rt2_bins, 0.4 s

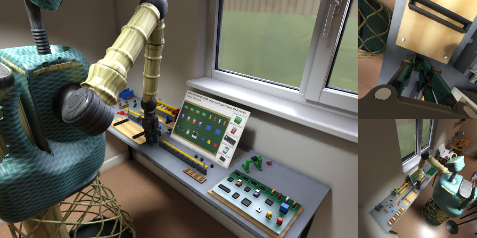R 493 17 756, 0 0 -100, 100 6 0, 21. Base. Camera -218 -926 1515, 62 63 -47, 71 -71 -1

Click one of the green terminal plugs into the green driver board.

0 128 128 128 128 128 128 255 128 128 128
